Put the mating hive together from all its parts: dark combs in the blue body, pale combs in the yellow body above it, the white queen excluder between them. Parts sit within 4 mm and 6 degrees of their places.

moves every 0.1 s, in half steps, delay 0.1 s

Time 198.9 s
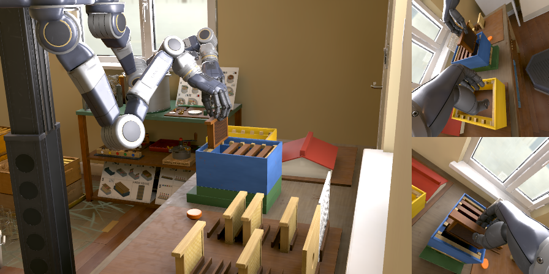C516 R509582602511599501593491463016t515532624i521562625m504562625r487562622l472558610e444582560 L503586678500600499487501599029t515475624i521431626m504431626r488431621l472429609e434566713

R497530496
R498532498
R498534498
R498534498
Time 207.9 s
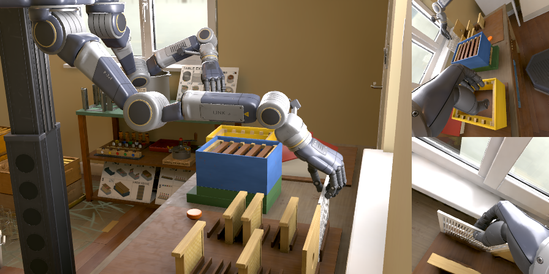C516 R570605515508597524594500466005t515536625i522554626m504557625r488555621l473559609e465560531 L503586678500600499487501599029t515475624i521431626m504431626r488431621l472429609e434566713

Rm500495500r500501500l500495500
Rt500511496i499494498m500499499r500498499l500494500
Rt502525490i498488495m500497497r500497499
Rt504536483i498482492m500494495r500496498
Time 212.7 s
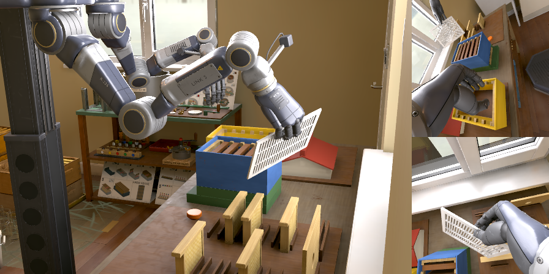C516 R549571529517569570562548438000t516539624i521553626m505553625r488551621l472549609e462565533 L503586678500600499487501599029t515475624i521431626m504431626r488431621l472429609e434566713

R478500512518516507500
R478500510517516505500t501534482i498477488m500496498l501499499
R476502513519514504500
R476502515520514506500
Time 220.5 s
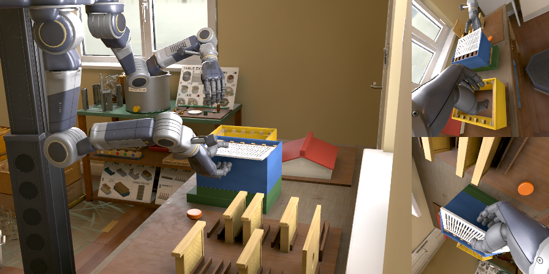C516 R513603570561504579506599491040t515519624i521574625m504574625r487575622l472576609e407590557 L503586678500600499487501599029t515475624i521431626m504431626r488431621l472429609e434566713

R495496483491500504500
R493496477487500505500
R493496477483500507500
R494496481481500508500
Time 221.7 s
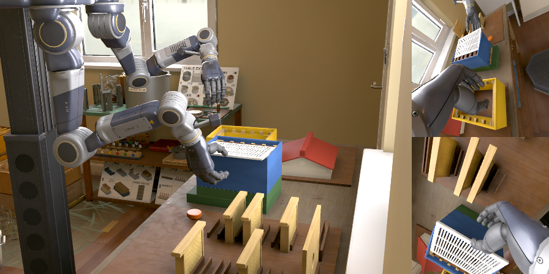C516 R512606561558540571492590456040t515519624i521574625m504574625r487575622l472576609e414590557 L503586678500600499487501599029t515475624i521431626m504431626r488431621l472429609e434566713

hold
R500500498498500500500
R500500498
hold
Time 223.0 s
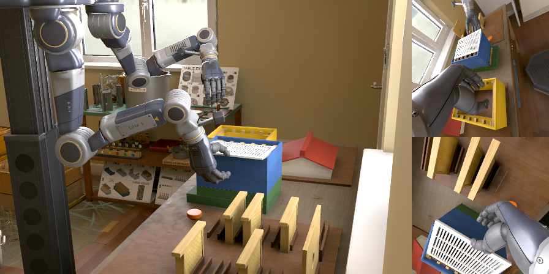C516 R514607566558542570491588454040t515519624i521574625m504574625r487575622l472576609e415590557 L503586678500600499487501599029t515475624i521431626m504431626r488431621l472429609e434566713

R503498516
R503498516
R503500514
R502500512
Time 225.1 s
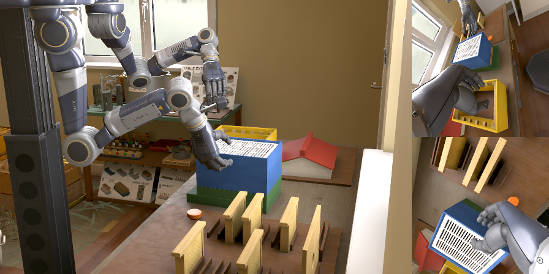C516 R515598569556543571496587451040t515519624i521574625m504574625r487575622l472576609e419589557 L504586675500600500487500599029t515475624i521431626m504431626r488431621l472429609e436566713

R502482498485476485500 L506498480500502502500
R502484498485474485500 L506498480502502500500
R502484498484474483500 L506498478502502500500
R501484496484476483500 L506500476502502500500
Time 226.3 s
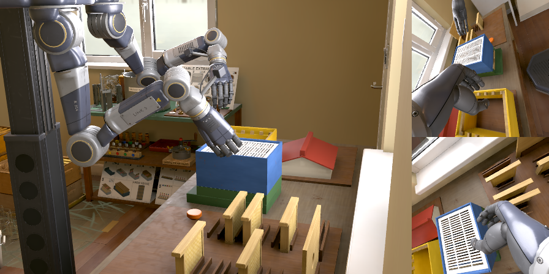C516 R517589568529554579556557440040t515519624i521574625m504574625r487575622l472576609e421589556 L509586662499600503492497600029t515475624i521431626m504431626r488431621l472429609e445564710

R502490500484474483500 L504500479
R502492500485476485500 L504500481502502500500
R502494500485476485500 L504500481
R502494500484476483500 L506498478500502500500
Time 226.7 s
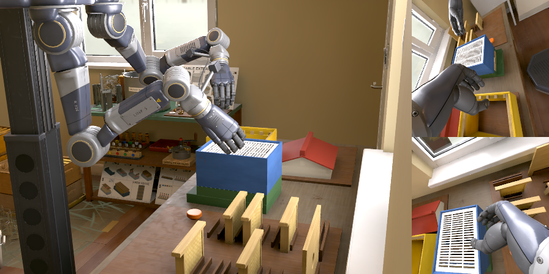C516 R517587568520562576575540448040t515519624i521574625m504574625r487575622l472576609e422589556 L511586658499600505493495600029t515475624i521431626m504431626r488431621l472429609e449563710

R502494500484476483500 L506498478500502500500
R502494500485474485500 L504500479502502500500
R502494500485474485500 L504500481
R502496500485476485500 L504500481502502500500
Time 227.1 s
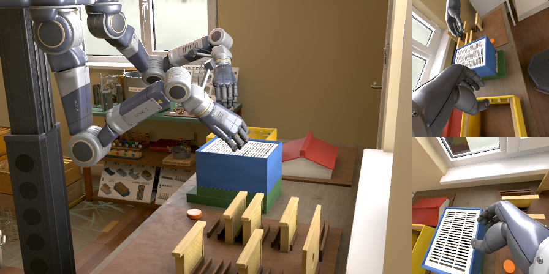C516 R518586568515568572587526458040t515519624i521574625m504574625r487575622l472576609e423589555 L512586654499600505495495600029t515475624i521431626m504431626r488431621l472429609e452563708

R500496500484476483500 L504500479
R500496502486476482500 L502498477500502500500
R500496502487476484500 L502498479502502500500
R500496502485474485500 L504498479502502500500
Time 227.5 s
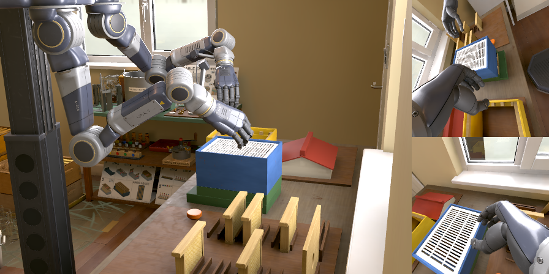C516 R519586568510575566597508475040t515519624i521574625m504574625r487575622l472576609e424589555 L514586649499600506496494600029t515475624i521431626m504431626r488431621l472429609e456562707

R500498502486472489500 L504500479
R500498502486472492500 L504500479502502500500
R501498504485472495500 L504500479
R501498506485470497500 L506498478500502500500
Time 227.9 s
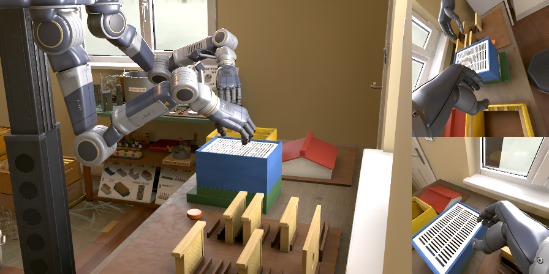C516 R519586569504581559600500494040t515519624i521574625m504574625r487575622l472576609e427588554 L515587645499600508497492600029t515475624i521431626m504431626r488431621l472429609e458561705

R499498506487470498500 L504498481500502500500
R499500506487470498500 L504500479502502500500
R500500508485470497500 L504500479502502500500e517490495
R498500509485470497500 L502500479
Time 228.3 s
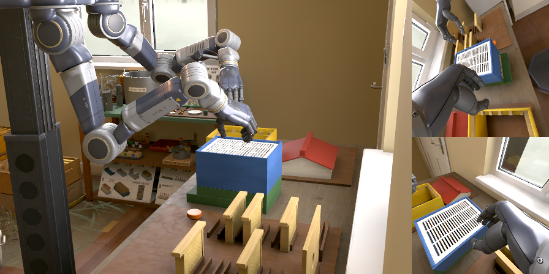C516 R519586570492587548598498520040t515519624i521574625m504574625r487575622l472576609e436585551 L517587640499600509499491600029t515475624i521431626m504431626r488431621l472429609e463559703

R498502511485468499500 L502502481502502500500
R498502511485470499500 L502504479502504500500
R498502511487470496500 L502502481
R498502511487470496500 L502502481500502498500
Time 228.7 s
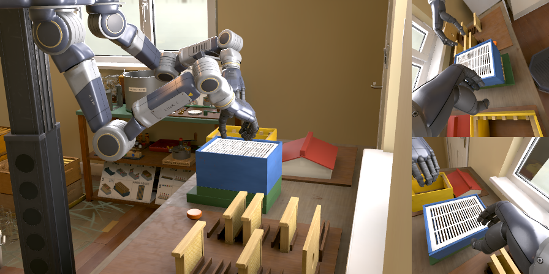C516 R519587572483592535591500542040t515519624i521574625m504574625r487575622l472576609e442583550 L518587635499599510501490599029t515475624i521431626m504431626r488431621l472429609e466559701

R498504511485470497500 L502502479502502498500
R498504511485470497500 L500504480502502500500
R498506511487470498500 L502506481
R498506513487470498500 L502506481500502500500
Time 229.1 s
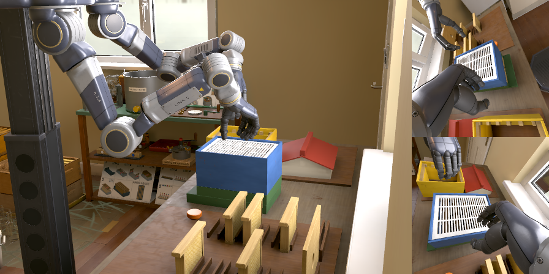C516 R519588574479595522580503560040t515519624i521574625m504574625r487575622l472576609e446581549 L519588632500599511502489599029t515475624i521431626m504431626r488431621l472429609e467558699

R498504513485470497500 L502506479502504500500
R498504511485470497500 L502506479
R498506509487470498500 L502508479
R498506509487470496500 L500508482500502500500
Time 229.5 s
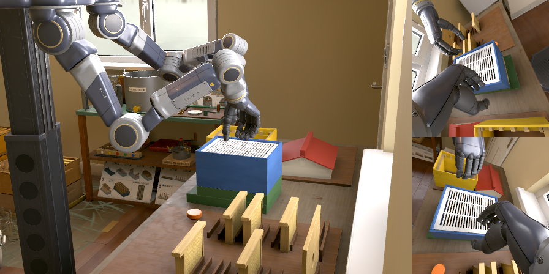C516 R519590576477597505562511578040t515519624i521574625m504574625r487575622l472576609e452577548 L520590627500599512504488599029t515475624i521431626m504431626r488431621l472429609e470558695

R496506509491468494500 L500508482
R495506507494468491500 L502508481502502500500
R495508505496468489500 L502508481502502500500
R495508505498468488500 L500508482502502500500
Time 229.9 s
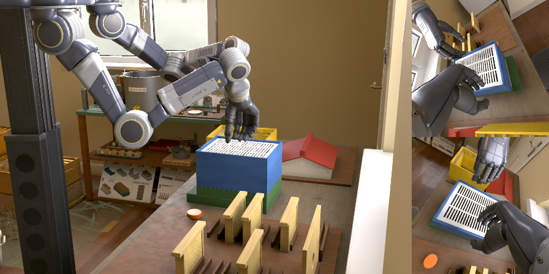C516 R519591577482598494545514588040t515519624i521574625m504574625r487575622l472576609e454576548 L521592623500599513506487599029t515475624i521431626m504431626r488431621l472429609e472558693

R497510507498468490500 L500508482
R497512507496470491500 L501508484502502498500
R497510507498472490500 L501506484
R497510505498476492500 L501506485500502500500e511492492
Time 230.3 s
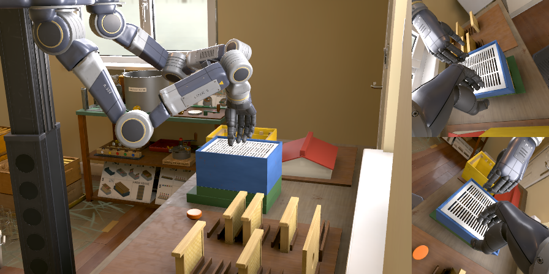C516 R519594578493599488521513597040t515519624i521574625m504574625r487575622l472576609e454575547 L522594619501599514507486599029t515475624i521431626m504431626r488431621l472429609e474558690

R496506501499482494500 L500504490
R496502501499488496500 L498502492
R496502501500494498500
R498500500 L498500498
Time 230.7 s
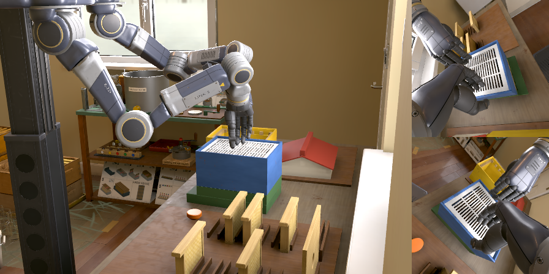C516 R519595579498599487509513599040t515519624i521574625m504574625r487575622l472576609e454575547 L522595617501599514508486599029t515475624i521431626m504431626r488431621l472429609e475557689

L498500500
hold
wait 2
B500502499
B500508497
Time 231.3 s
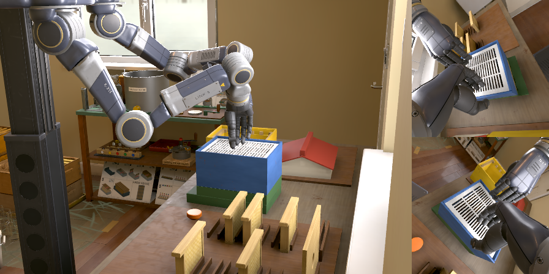C516 R519596579498599487509513599040t515519624i521574625m504574625r487575622l472576609e454575547 L522596617501599514508486599029t515475624i521431626m504431626r488431621l472429609e475557689

B499516494
B499525491
B499533489
B499541486
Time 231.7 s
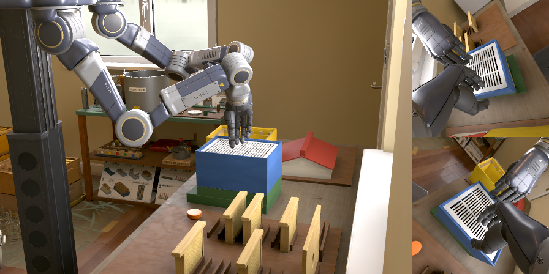C516 R519596584498599487511513599040t515519624i521574625m504574625r487575622l472576609e453575556 L523595622501599514510486598029t515475624i521431626m504431626r488431621l472429609e478557697

B499547483
B499552481
B499557480
B498561479
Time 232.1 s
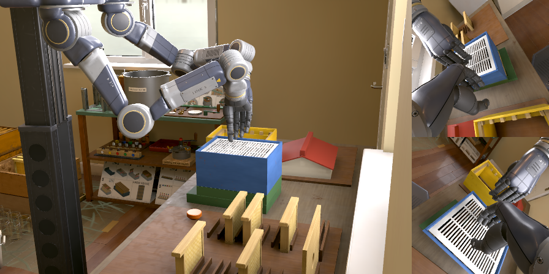C516 R519596597498599487515513598040t515519624i521574625m504574625r487575622l472576609e452575570 L525596635502599514515486598029t515475624i521431626m504431626r488431621l472429609e482557710

B498563478
B499564477
B499564477
B499563477
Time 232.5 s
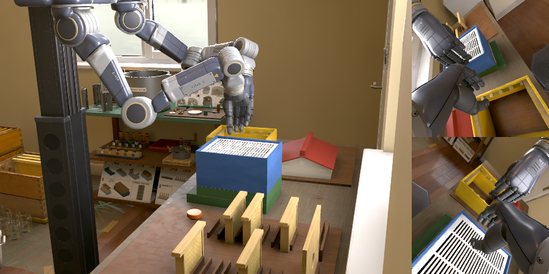C516 R520595617497599487522513597040t515519624i521574625m504574625r487575622l472576609e452575594 L528595654503599514521486597029t515475624i521431626m504431626r488431621l472429609e491557732

B499561478
B499557480
B499552482
B499547483
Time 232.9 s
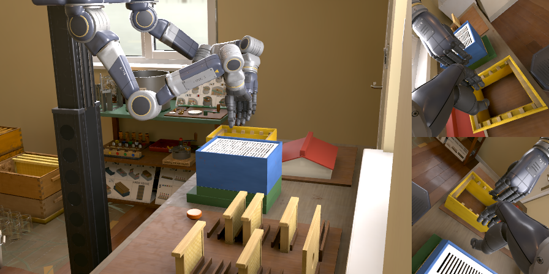C516 R523596637496599487529514595040t515519624i521574625m504574625r487575622l472576609e453575621 L534596674503599513528486595029t515475624i521431626m504431626r488431621l472429609e504557756

B499541485
B499533488
B499525491
B499517494
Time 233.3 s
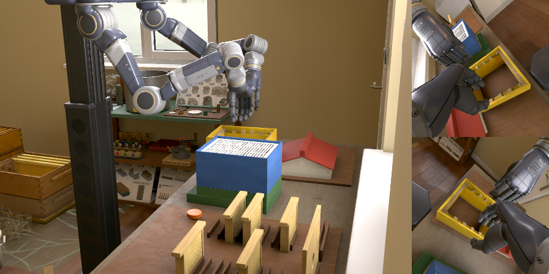C516 R525596648495599487533514594040t515519624i521574625m504574625r487575622l472576609e454575632 L538596684504599513532486594029t515475624i521431626m504431626r488431621l472429609e509557765

B499509497
hold
hold
hold
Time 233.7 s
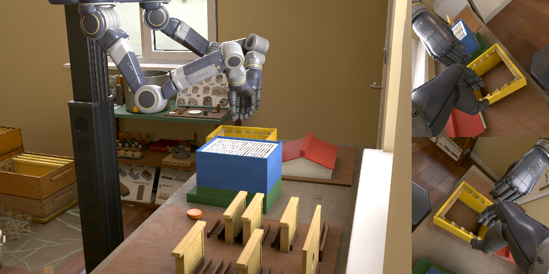C516 R526596651495599487534514593040t515519624i521574625m504574625r487575622l472576609e455575636 L538595687504599513533486593029t515475624i521431626m504431626r488431621l472429609e511557768

hold
hold
R498508502t500505500i500495500m500495500r500495500l500495500 L498508502
R498518502 L498518500
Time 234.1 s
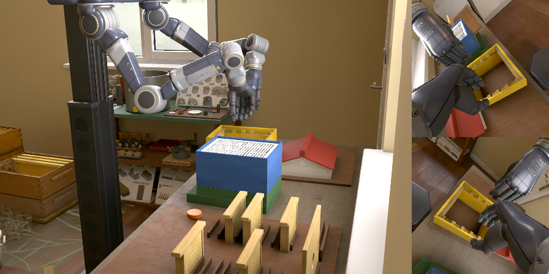C516 R526596651495599487534513593040t515519624i521574625m504574625r487575622l472576609e455575636 L538596687504599513533486593029t515475624i521431626m504431626r488431621l472429609e511557768

R498528500 L498528498
R500536500t500506499i500497499m500499500 L498534498
R500538500t500501500i500499500m500499500 L498538500
R498538502t500505499i500497500m500499500 L498538502
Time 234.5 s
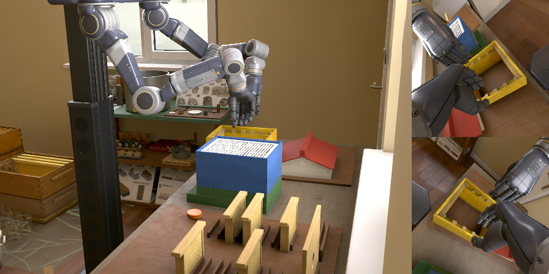C516 R526602651495599487534514593030t515525624i521569625m504569625r487570621l472572609e453576637 L538601687504599513533486593029t515475624i521431626m504431626r488431621l472429609e510559768

R496538503t500498500i500502500m500501500 L498540500
R496540501498500498500i500501500m499500500 L498540500
R496540499 L496540501500502498500
R496538499m500499500 L496540499
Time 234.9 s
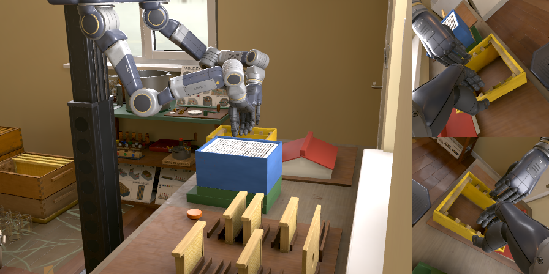C516 R526612651495599487534514593029t515525624i521569625m504569625r487570621l472571609e450579639 L539612687504599513533486593029t515475624i521431626m504431626r488431621l472429609e506563767

R498534498 L498536498
R500530500 L498528498e497502496
R498524502 L498520500
R498516502 L498514502
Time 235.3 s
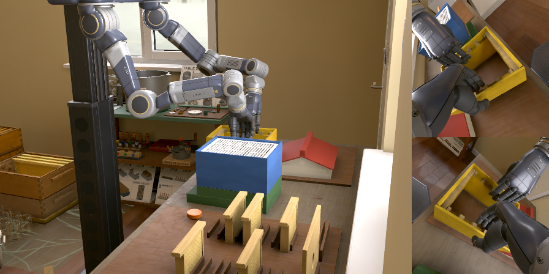C516 R526619651495599486534514593030t515525624i521569625m504569625r487570621l472571609e449579639 L538619686505599513534486593029t515475624i521431626m504431626r488431621l472429609e505565767

L498508502
R498500500
hold
hold
hold
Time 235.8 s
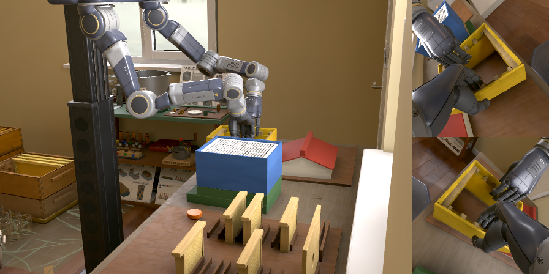C516 R526621651495599486534514593030t515525624i521569625m504569625r487570621l472571609e448580639 L539621687505599513534486593029t515475624i521431626m504431626r488431621l472429609e505565766

hold
R498498502
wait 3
Rt500503500i500496500m500496500r500495500l500495500 Lt500495500i500506500m500506500r500505500l501505500
hold
Rt500503501i500495500m500495500r500495500l501495500 Lt500495500i500506500m500506500r500505500l500505500
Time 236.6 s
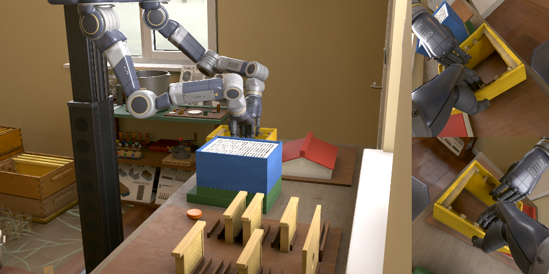C516 R526621651495599486534514593027t515526624i521567625m504567625r487567622l472569609e448580639 L539621687505599513534486593024t515473625i521434626m504434626r488433622l472431609e505565766

Rt500503501i500495500m500495500r500495500l501495500 Lt500495500i500502500m500501500r500505500l500505500
Rt500503500i500495500m500495500r500495500l500495500 Lt500496500m500500499r500505500l500505500
Rt500505500i500495500m500495500r500495500l500496500 L498500502t500495500r500505500l500506500
Rt500505500i500495500m500495500r500495500l500496500 Lt500495500r500500499l500506500
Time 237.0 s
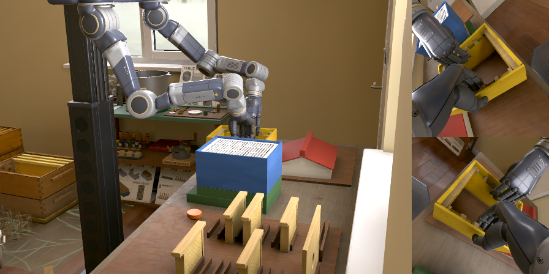C516 R526621651495599486534514593018t515529625i521562625m504562625r487562622l473563609e448580639 L539621686505599513534486593017t515468625i521436626m504436626r488438622l472437609e505565766

Rt499500500i500497500m500501500r500495500l500496500 Lt500494498i500506498m500503499r500502499l500503500
Rt501512496i500495498m500497498r500498499l500496500 Lt502483493i499512496m500506498r500504498
Rt502524491i500490496m500495497r501496499 Lt503473488i499518494m501509497
Rt504532486i499485493m500492496r501495498 Lt503472487i499518493m501509497r501505498
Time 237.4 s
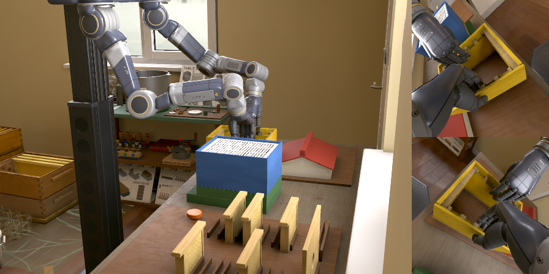C516 R526621651495599486534514593015t515530624i521559625m504560625r487559622l472558609e448580639 L539621686505599513534486593014t515466624i521437626m504437625r487438622l473442609e505565766

Rt503530487i499485494r501495498
Rt503530488i499484494m501491497l500499500
R498498502500500500500 Lr500504499
hold
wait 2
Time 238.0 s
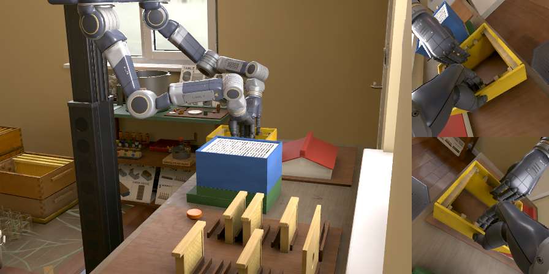C516 R526621651496599487533514593013t515531624i521559625m504559625r488559622l472557609e448580639 L539621686505599513534486593013t515465624i521438625m504437625r487438621l473441609e505565766

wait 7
R496490501 L498492502
R496482501 L496484503
R498472500 L496472501
R498466500 L496466501
R498462500 L498462500500498500500
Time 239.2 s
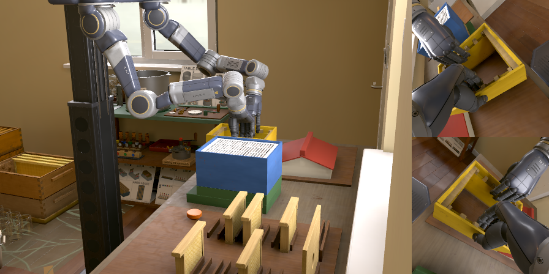C516 R526617651495599487533514593013t515532624i521559625m504559625r488559622l472557609e449579639 L539617687505599513534486593013t515465624i521438625m504437625r487438621l473441609e505564767

R496462501 L498462500
R498464500 L498464500
R500466498 L498466500
R500468498 L498468502
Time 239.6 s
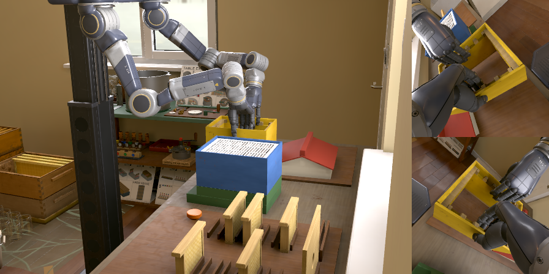C516 R526610651496599487533514593013t515532624i521559625m504559625r488559622l472557609e451578638 L539610687505599513533487593013t515466624i521438625m504437625r487438621l473441609e507562768

R496472501 L498472502
R496478501 L498478502
R496484501 L498484500e510488500
L498490500
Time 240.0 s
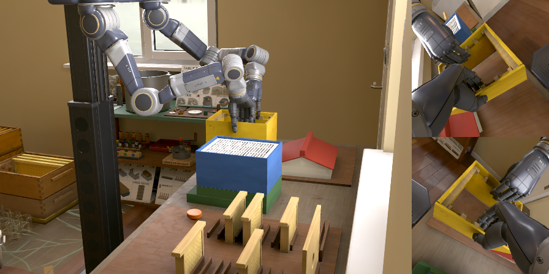C516 R526605651496599487533514593013t515532624i521559625m504559625r488559622l472557609e452577638 L539605687505599513534487593013t515465624i521438625m504437625r487438622l473441609e508561768

hold
hold
R498496498 L496496501
R496488499e504490497 L496488501e504490497
R496476501e504476497 L496476501e504476497
